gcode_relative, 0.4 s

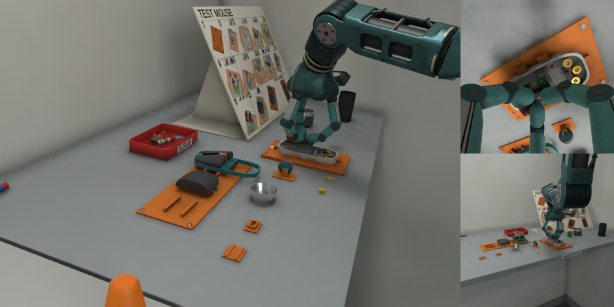R 240 -362 37, 1 0 -100, 17 98 0, 10, tips 0 -13 136, 12 7 137, -12 7 137. Base. Camera 633 317 307, -31 -87 -38, -95 30 8

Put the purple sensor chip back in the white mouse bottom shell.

G91 G1 X0.4 Y0.0 Z-3.2 A0.0 B0.0 C0.0 S0.0
